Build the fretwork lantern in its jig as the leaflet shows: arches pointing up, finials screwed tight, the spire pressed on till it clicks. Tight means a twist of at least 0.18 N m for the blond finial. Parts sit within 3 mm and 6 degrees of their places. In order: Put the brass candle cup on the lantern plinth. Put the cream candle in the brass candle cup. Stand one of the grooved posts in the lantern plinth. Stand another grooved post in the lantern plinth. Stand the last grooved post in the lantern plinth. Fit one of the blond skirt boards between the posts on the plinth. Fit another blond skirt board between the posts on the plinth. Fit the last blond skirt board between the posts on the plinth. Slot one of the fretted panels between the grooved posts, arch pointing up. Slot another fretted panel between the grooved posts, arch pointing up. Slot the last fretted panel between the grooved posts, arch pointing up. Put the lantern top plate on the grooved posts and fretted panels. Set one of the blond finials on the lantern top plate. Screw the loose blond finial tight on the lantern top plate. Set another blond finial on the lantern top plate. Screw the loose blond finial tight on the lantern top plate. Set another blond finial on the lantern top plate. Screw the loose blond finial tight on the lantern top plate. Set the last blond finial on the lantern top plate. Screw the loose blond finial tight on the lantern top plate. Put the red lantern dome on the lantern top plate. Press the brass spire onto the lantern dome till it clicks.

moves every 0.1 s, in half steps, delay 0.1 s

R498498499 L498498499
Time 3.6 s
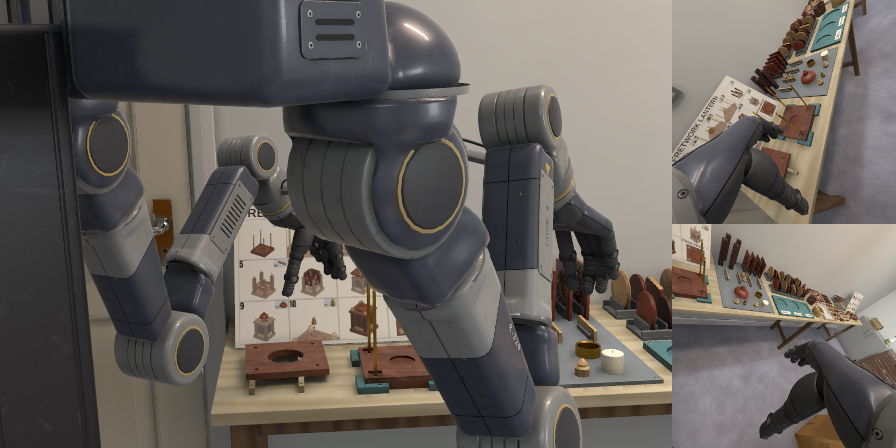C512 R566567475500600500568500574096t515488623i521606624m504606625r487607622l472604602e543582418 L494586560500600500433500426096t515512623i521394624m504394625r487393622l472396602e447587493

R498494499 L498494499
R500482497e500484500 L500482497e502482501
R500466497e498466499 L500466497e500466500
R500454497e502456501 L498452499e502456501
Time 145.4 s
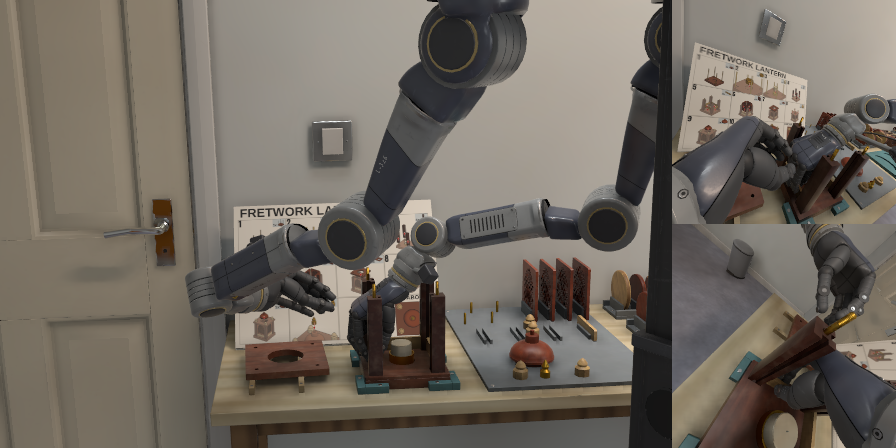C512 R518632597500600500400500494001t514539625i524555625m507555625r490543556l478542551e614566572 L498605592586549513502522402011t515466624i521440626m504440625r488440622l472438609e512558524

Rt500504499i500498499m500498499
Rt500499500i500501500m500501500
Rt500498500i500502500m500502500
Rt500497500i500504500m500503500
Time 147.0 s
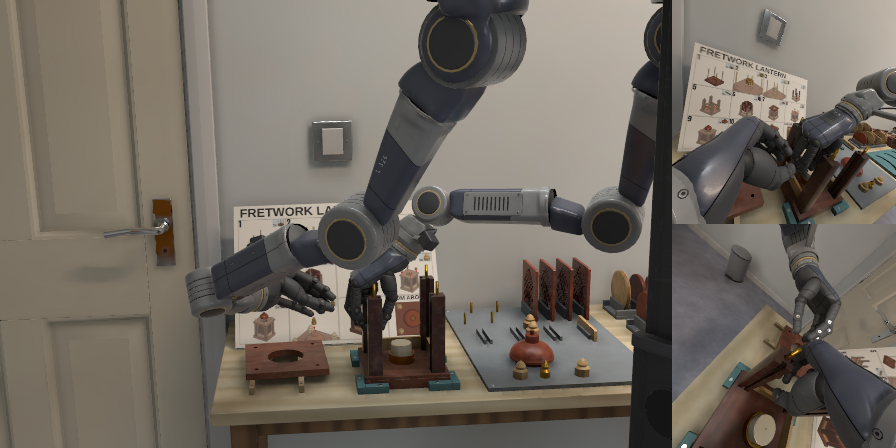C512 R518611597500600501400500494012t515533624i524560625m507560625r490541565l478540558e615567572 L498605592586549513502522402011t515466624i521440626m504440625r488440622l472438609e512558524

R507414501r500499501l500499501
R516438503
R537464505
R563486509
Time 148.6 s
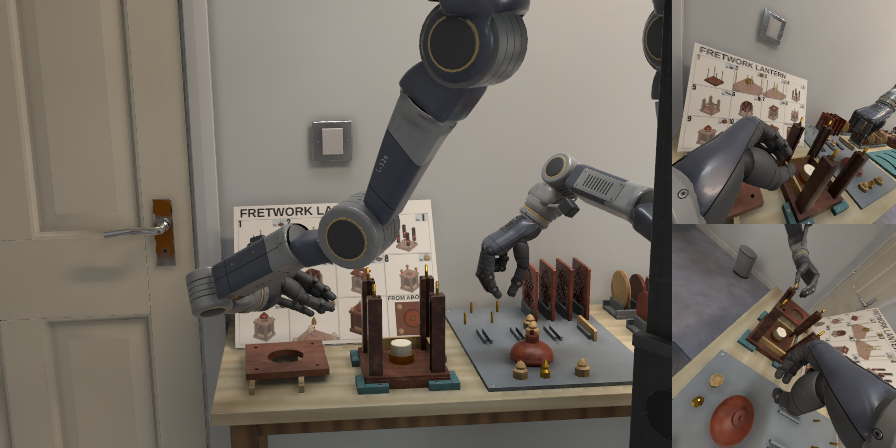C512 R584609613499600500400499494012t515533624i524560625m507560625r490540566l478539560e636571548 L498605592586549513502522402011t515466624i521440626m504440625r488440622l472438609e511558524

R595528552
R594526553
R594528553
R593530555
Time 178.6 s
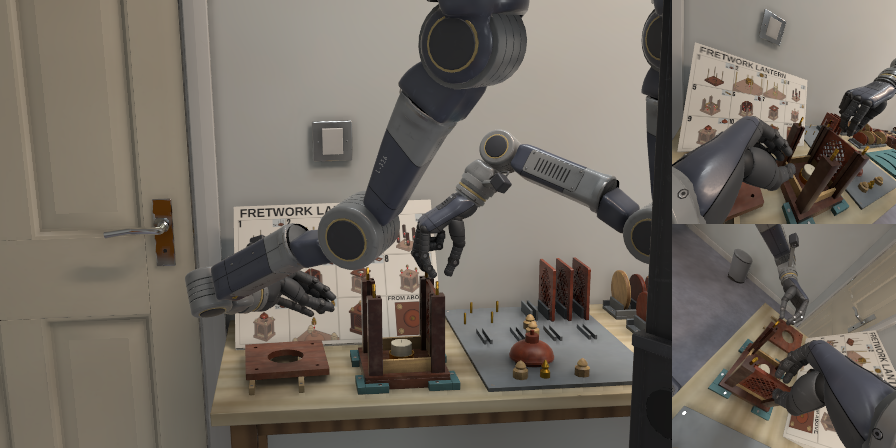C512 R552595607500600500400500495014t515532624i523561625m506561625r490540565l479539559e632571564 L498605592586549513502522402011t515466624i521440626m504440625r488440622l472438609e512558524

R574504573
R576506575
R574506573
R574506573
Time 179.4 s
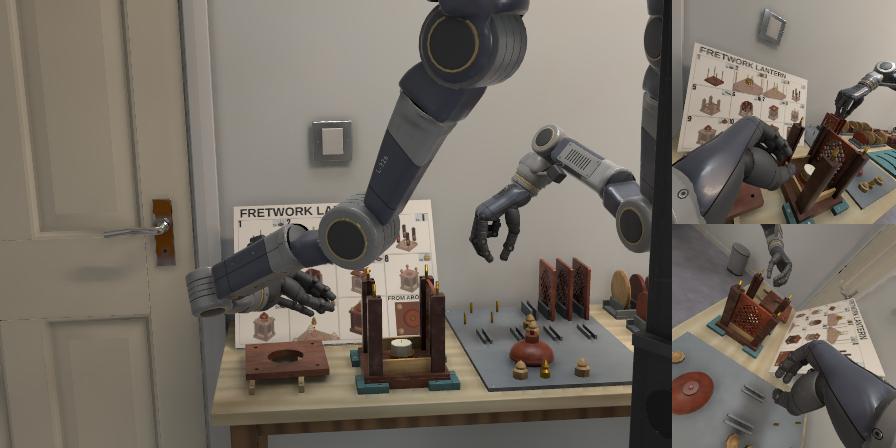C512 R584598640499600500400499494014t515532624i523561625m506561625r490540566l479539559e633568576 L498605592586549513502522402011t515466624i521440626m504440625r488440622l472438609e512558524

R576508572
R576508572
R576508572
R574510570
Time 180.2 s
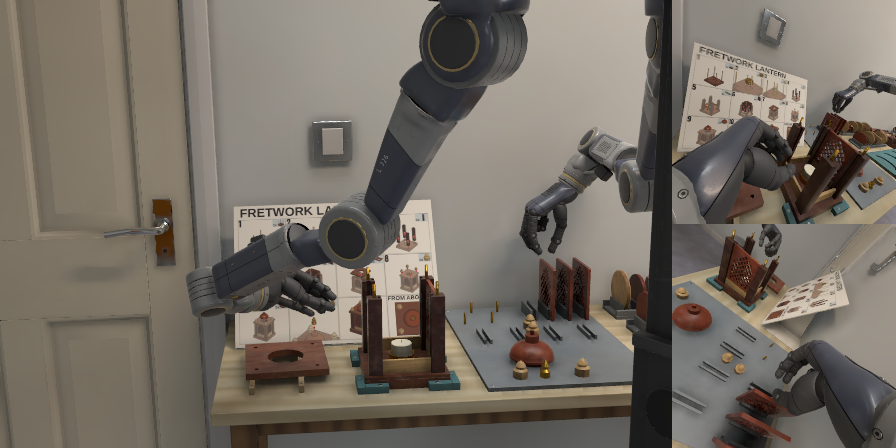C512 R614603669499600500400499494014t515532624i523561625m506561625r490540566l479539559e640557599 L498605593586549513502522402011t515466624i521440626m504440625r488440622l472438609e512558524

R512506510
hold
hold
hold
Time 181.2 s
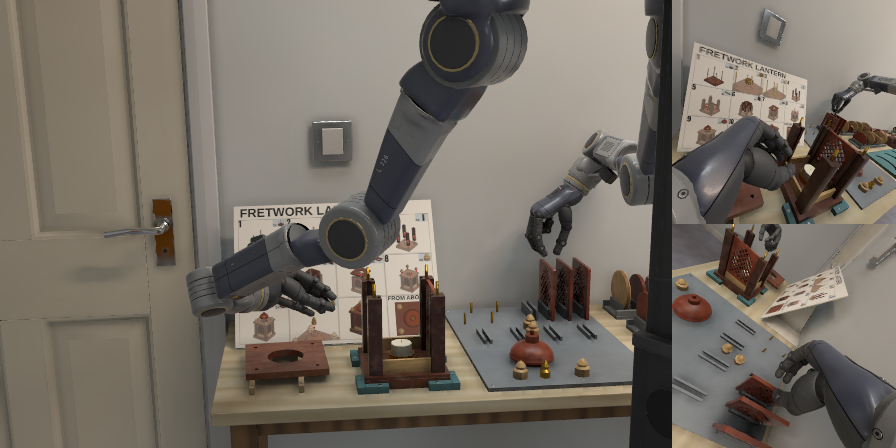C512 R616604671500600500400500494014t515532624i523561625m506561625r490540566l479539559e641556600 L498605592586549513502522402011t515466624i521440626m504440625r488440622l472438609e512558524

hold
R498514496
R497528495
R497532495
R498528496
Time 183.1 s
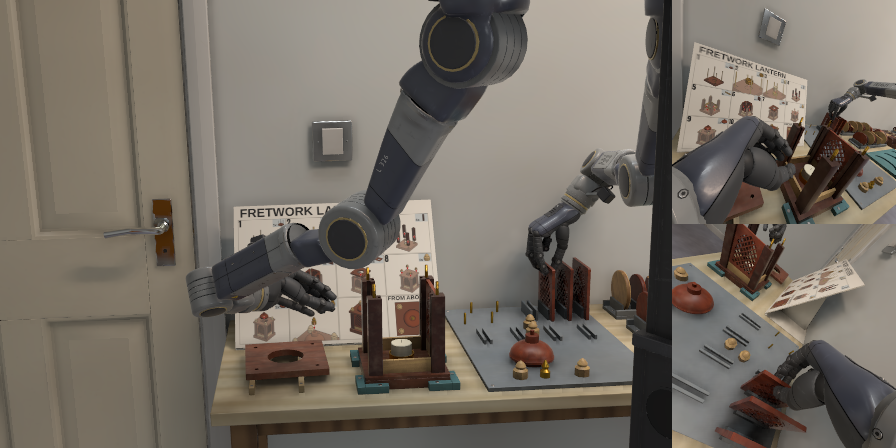C512 R615614670500600500400500494003t515536625i524554626m506554626r490540566l479539559e640556600 L498605592586549513502522402011t515466624i521440626m504440625r488440622l472438609e512558524

Rt502518493i498494497m499494496r500500497l501500497
Rt503521492i498491497m499491496l501501497
Rm499491496r500500497
Ri498490496r499500497l501500498
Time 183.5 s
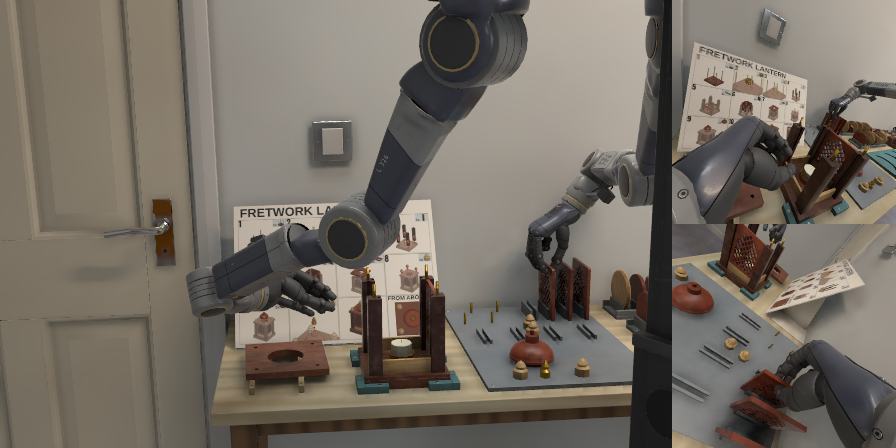C512 R615614670500600500400500494001t515539624i524555626m506555625r491540563l479539557e640556600 L498605592586549513502522402011t515466624i521440626m504440625r488440622l472438609e512558524

Rl500500498
Rt502519493r500500497l500500498
hold
Rr500501497l500501498
hold
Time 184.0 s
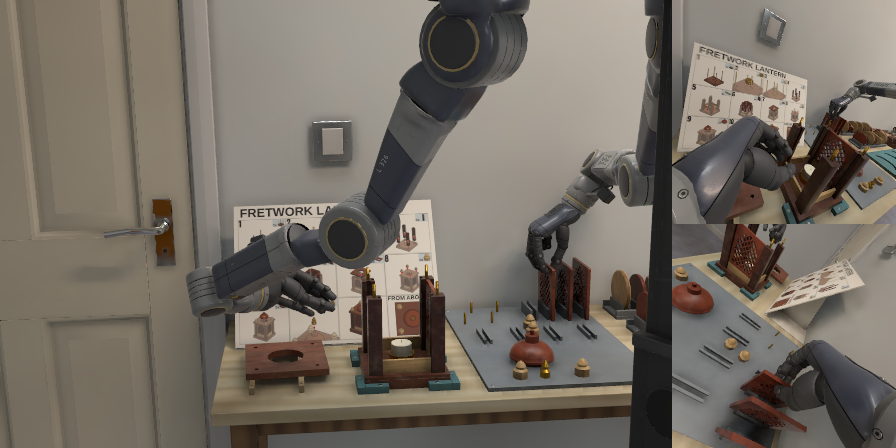C512 R615614670500600500400500494001t515539624i524554625m506555625r490540559l479540554e640556600 L498605592586549513502522402011t515466624i521440626m504440625r488440622l472438609e512558524

R501484498
R501462498r500501498l500501498
R494450492500504500500
R480454483500510500500
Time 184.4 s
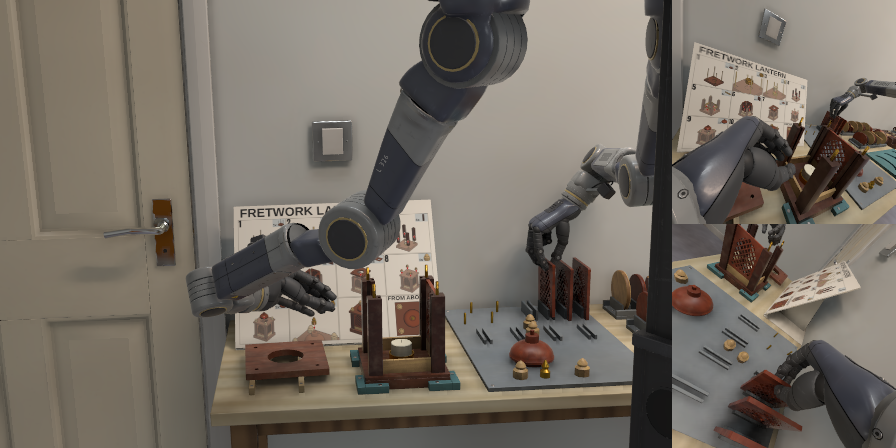C512 R615609670500600500400500495001t515539624i524554625m506555625r490542557l478541552e640557599 L498605592586549513502522402011t515466624i521440626m504440625r488440622l472438609e512558524

R462456473500520500500r499501499
R443456462500530500500
R431458455500536500500
R428462452500538500500
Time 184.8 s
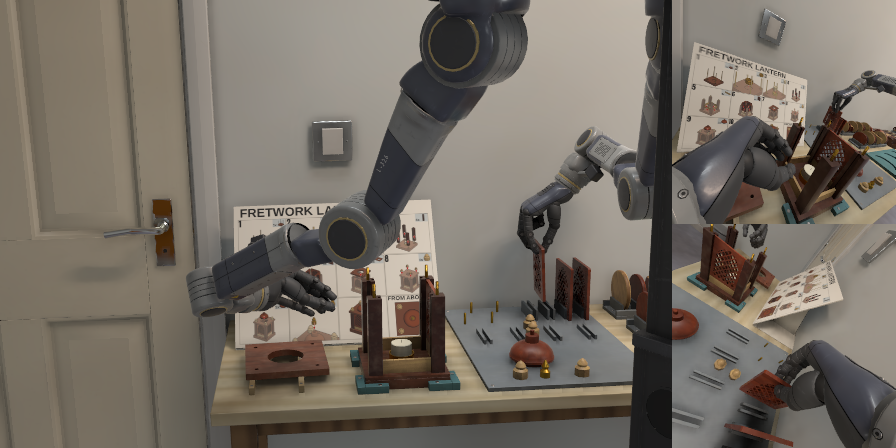C512 R605600664500600500401500512001t515539624i524554625m506555625r490542556l478542551e636564588 L498605592586549513502522402011t515466624i521440626m504440625r488440622l472438609e512558524

R427464454502540501500
R425464455500540503500
R427464454499538502500
R427464454500538500500
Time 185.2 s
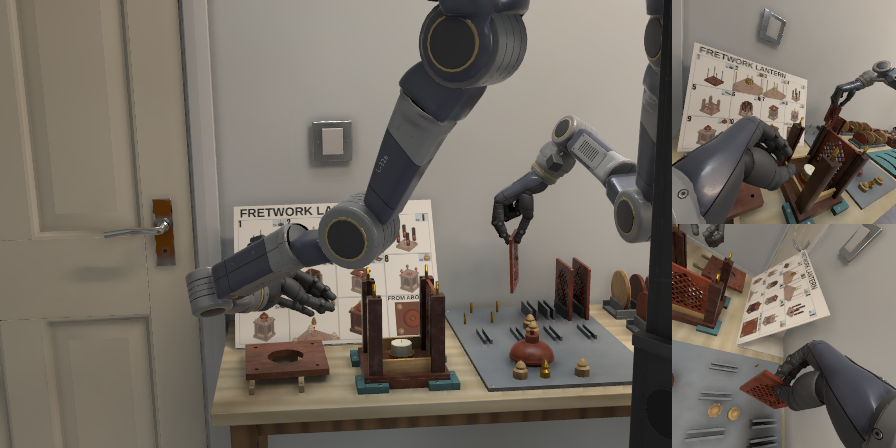C512 R589592654500600501409499541001t515539624i524554625m506555625r489542556l478542551e632568576 L498605592586549513502522402011t515466624i521440626m504440625r488440622l472438609e512558524

R427464454502538501500
R427464454502538501500
R428464452500538500500
R428462452500538503500
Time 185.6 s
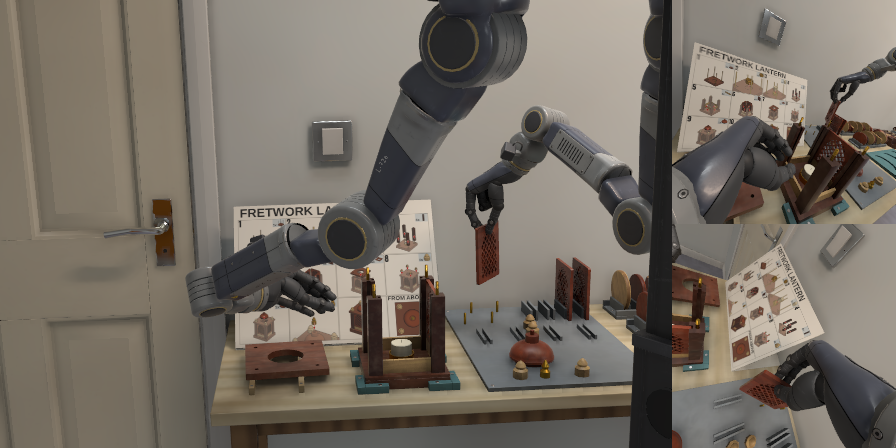C512 R572584644500600502424499565001t515539624i524554625m506555625r489542556l478542551e629569571 L498605592586549513502522402011t515466624i521440626m504440625r488440622l472438609e512558524

R428462455500540503500
R428462455500540500500
R428464452500538500500
R429466451502538501500
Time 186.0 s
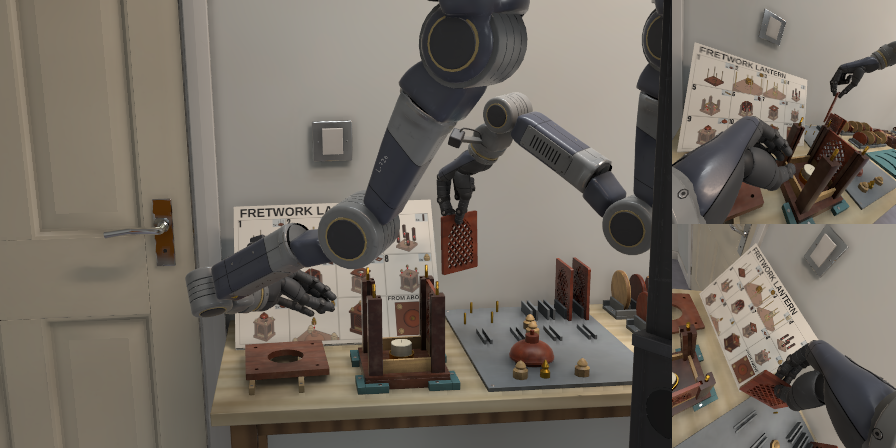C512 R556576635500600502446498584001t515539624i524554625m506555625r489542556l478542551e623568574 L498605592586549513502522402011t515466624i521440626m504440625r488440622l472438609e512558524

R431466452502540501500
R429462453500540500500
R429466453499538502500e422462531
R431472452499538502500
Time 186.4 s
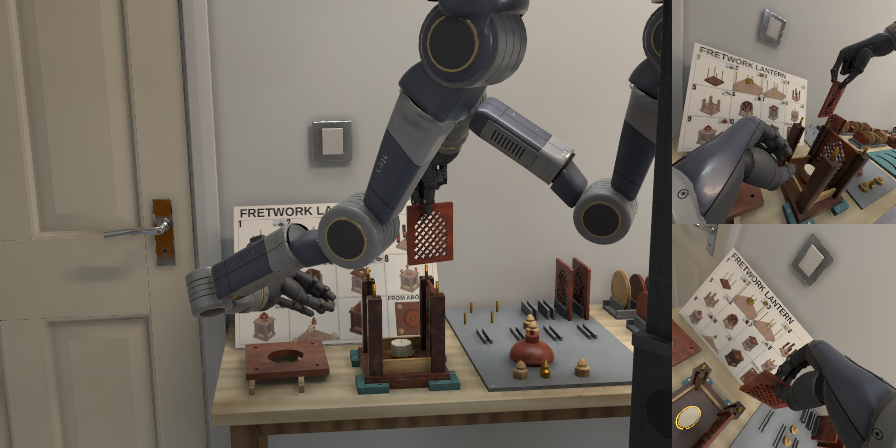C512 R540569624500600503473497596001t515539624i524554625m506555625r489542556l478542551e608562580 L498605592586549513502522402011t515466624i521440626m504440625r488440622l472438609e512558524

R440488460500534500500
R455506470500524500500
R474524484500514500500
R491534495
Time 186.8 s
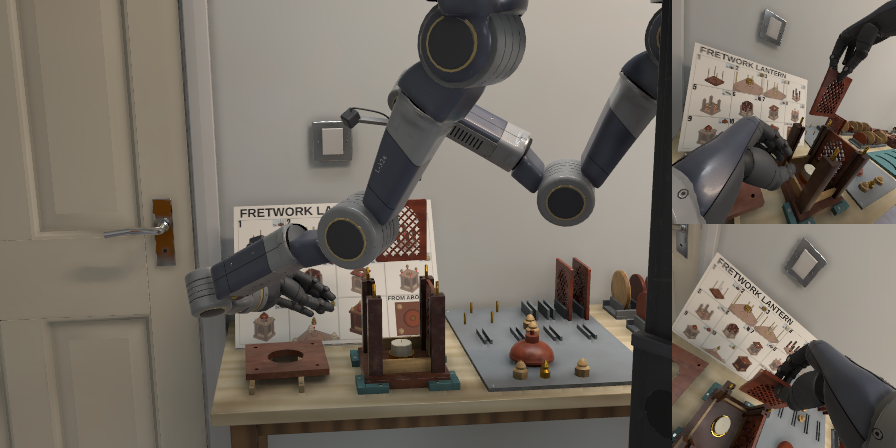C512 R528568617501600503495497600001t515539624i524554625m506555625r489542556l478542551e597556580 L498605592586549513502522402011t515466624i521440626m504440625r488440622l472438609e512558524

R501530498500502503500
R504514501
R503502500
hold
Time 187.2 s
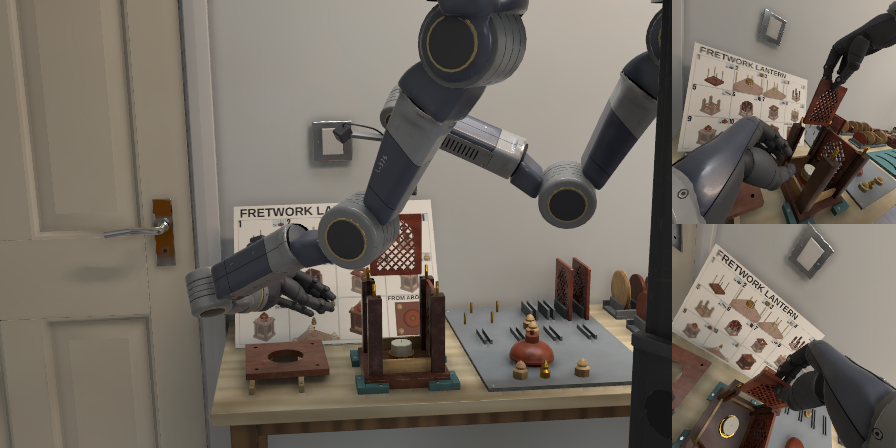C512 R527573617500600503497497600001t515539624i524554625m506555625r489542556l478542551e598558579 L498605592586549513502522402011t515466624i521440626m504440625r488440622l472438609e512558524

hold
hold
hold
hold
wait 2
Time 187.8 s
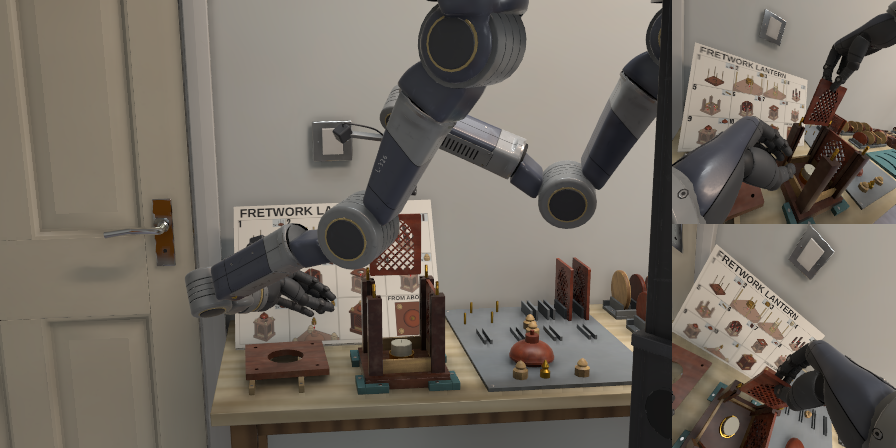C512 R527573616500600503496497600001t515539624i524554625m506555625r489542556l478542551e598558579 L498605592586549513502522402011t515466624i521440626m504440625r488440622l472438609e512558524

R506498500
R507498501
hold
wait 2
R503502500501500498500
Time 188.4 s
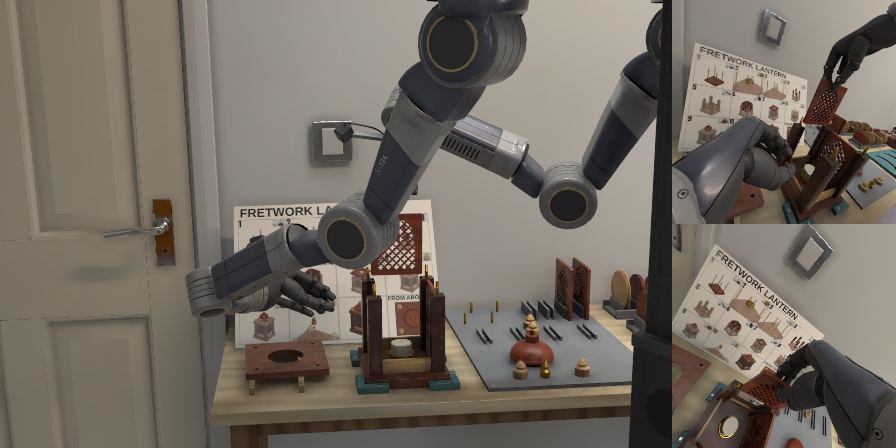C512 R528573617500600503496497600001t515539624i524554625m506555625r489542556l478542551e599558579 L498605592586549513502522402011t515466624i521440626m504440625r488440622l472438609e512558524

R504506498503500497500
R504508498504500498500
R504510498
R504508498501500498500
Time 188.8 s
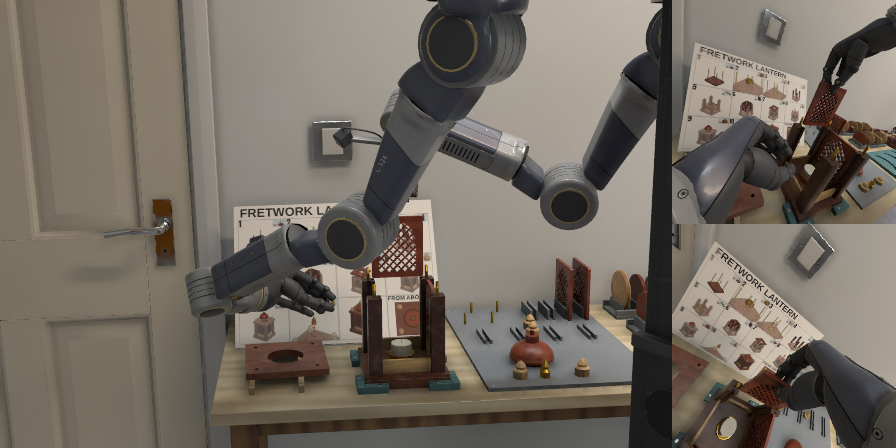C512 R528575617502600505496495600001t515539624i524554625m506555625r489542556l478542551e599558578 L498605592586549513502522402011t515466624i521440626m504440625r488440622l472438609e512558524

R504508498
R504508501
R504510501
R506498500
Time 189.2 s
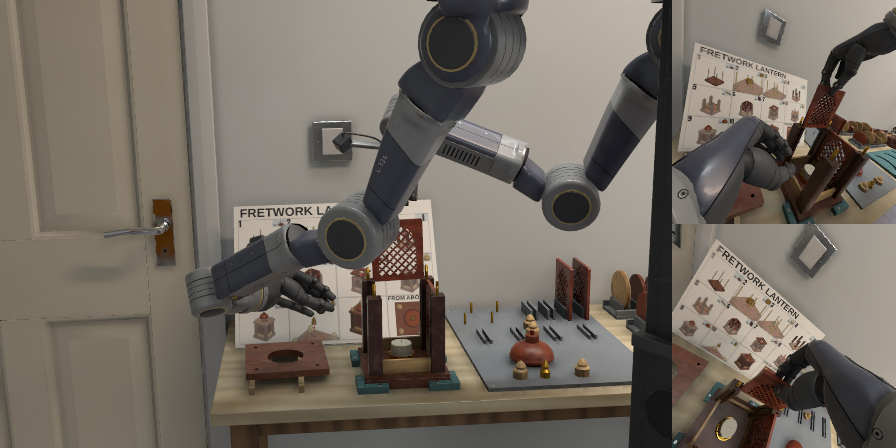C512 R527576617502600506496494600001t515539624i524554625m506555625r489542556l478542551e600559578 L498605592586549513502522402011t515466624i521440626m504440625r488440622l472438609e512558524

hold
hold
hold
hold
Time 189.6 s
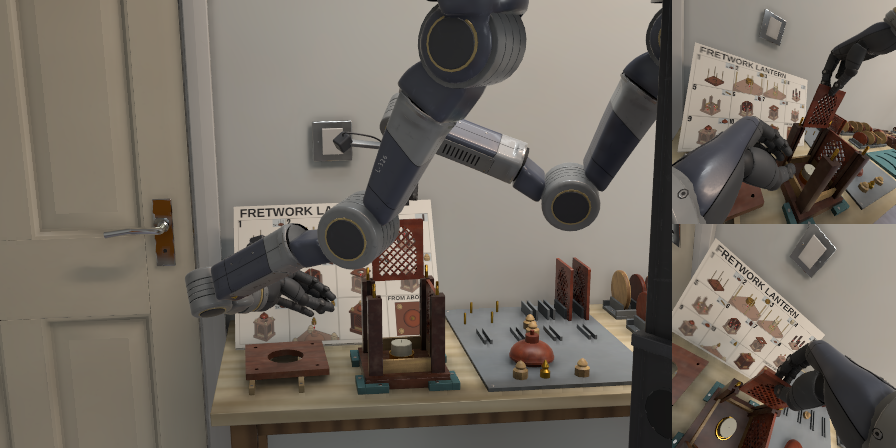C512 R528576617502600505496495600001t515539624i524554625m506555625r489542556l478542551e599559578 L498605592586549513502522402011t515466624i521440626m504440625r488440622l472438609e512558524

hold
R503514500499498502500t502518493r500501500
R506530500495498503500t501516494i498491497m500492496
R510542501493498502500t501515494
R509550502493498502500i498492497m499493497
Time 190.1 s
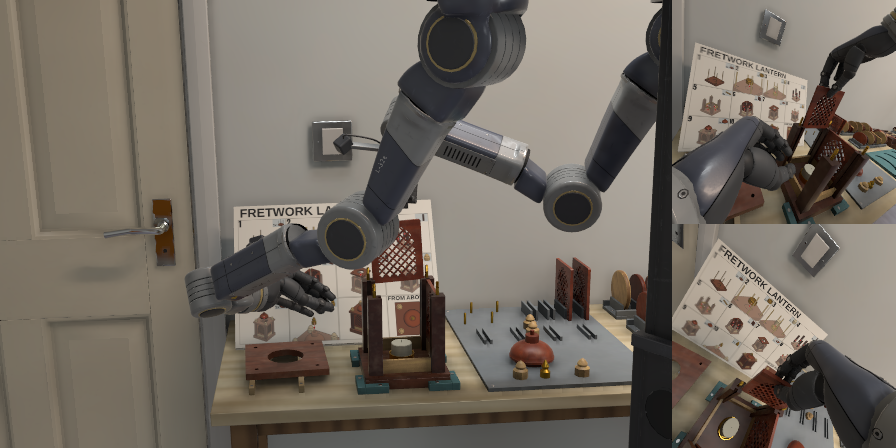C512 R528579617501600503495497600001t515539624i524554626m507555625r490543556l478542551e602560577 L498605592586549513502522402011t515466624i521440626m504440625r488440622l472438609e512558524

R507560501t500514495m499493497
R507570498497500500500
R508588496t502516495i499495498
R508606499
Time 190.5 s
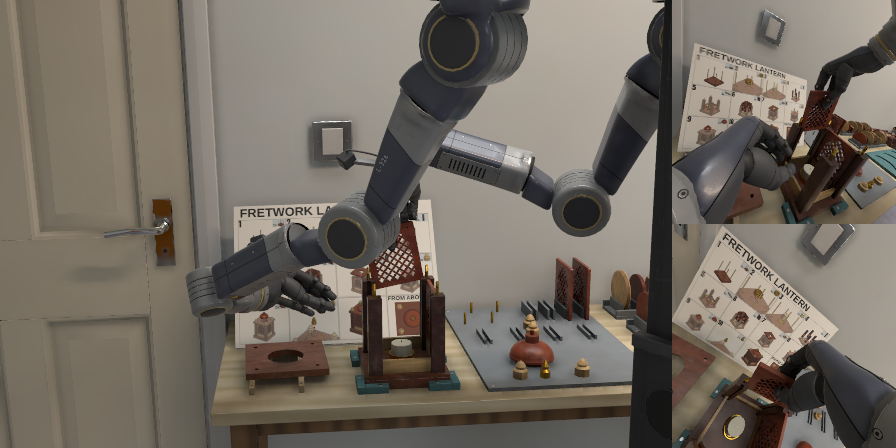C512 R527586617499600502494498600001t514533625i522550624m506550623r490543552l478541551e603561577 L498605592586549513502522402011t515466624i521440626m504440625r488440622l472438609e511557524

R496504507500500500500m500499499 L498504506
R497498503500500500500
Ri500498499
Rt503519493m500498499
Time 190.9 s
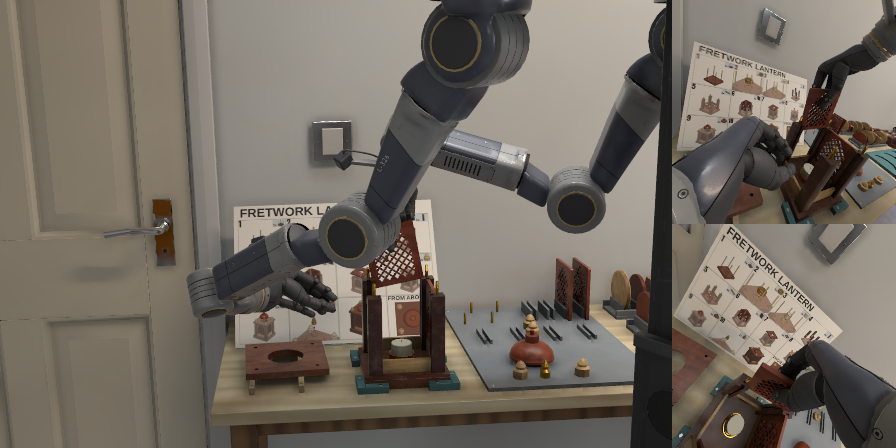C512 R527588619502600498492502600002t514533626i522550624m506550623r490544555l478542551e602560577 L498606593586549513502521402011t515466624i521440626m504440625r488440622l472438609e511558524

Rt504519494
hold
Ri499496498
Rt504517495i499495498m499496498
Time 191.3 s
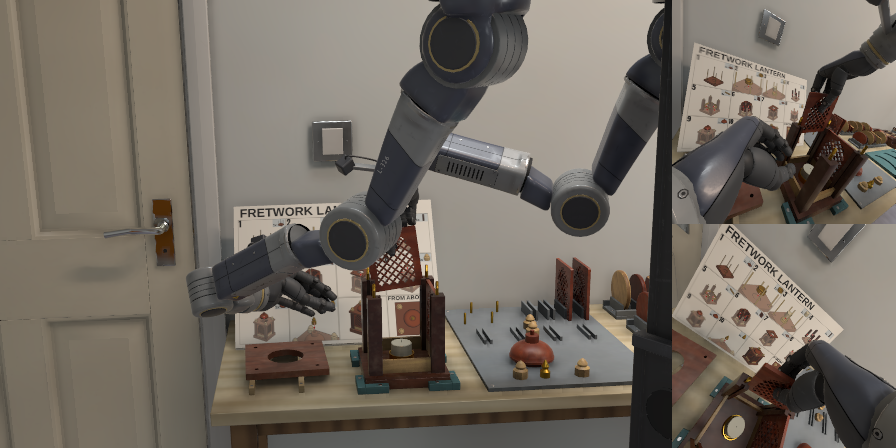C512 R527587618501600500493500600001t514534625i523551624m506550623r490544555l478542551e603561577 L498605592586549513502522402011t515466624i521440626m504440625r488440622l472438609e512558524

R500496500502502504500t504521493i498493497m499494497
R503496497502502507500t505523492
R505494497502502507500
R507492498502502507500
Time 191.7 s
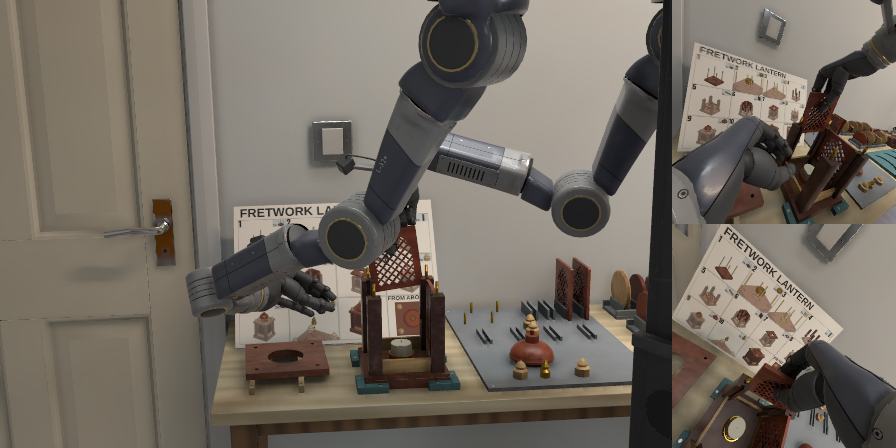C512 R527587618498600501493499600001t514534625i522550624m506550623r490544555l478542551e604562576 L498605592586549513502522402011t515466624i521440626m504440625r488440622l472438609e512558524

R507492498501502508500
R507494498501502508500
R510494498501502508500
R510494498502502507500
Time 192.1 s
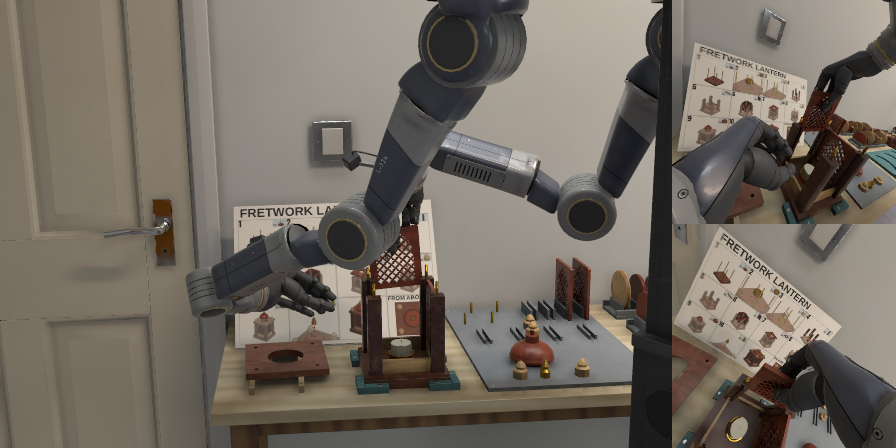C512 R528586618494600501495499600001t514534625i522550624m506550623r490544555l478542551e607563575 L498605592586549513502522402011t515466624i521440626m504440625r488440622l472438609e512558524

hold
R504498498500500503500i499492496m499493496
hold
hold
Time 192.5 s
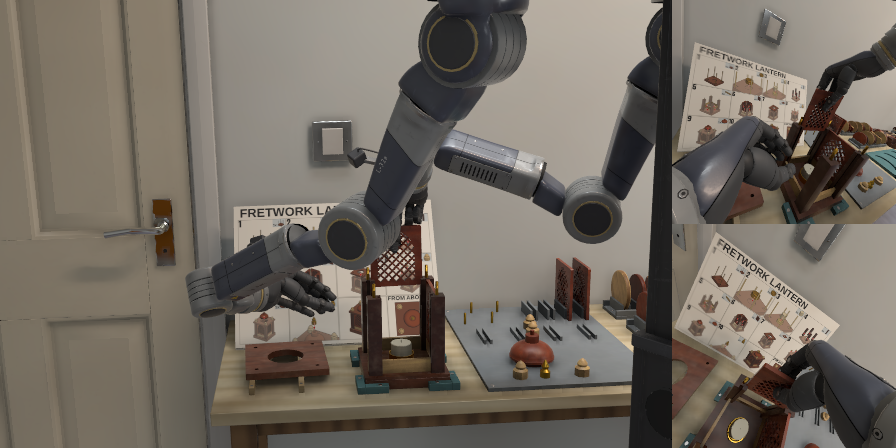C512 R529586617491600501495498600001t514534625i523550624m505550623r490544555l478541551e608564575 L498605592586549513502522402011t515466624i521440626m504440625r488440622l472438609e512558524

hold
R503510500499500502500t505521493i498493497
R504520501497498503500t505519493m501494496
R504524501496498502500
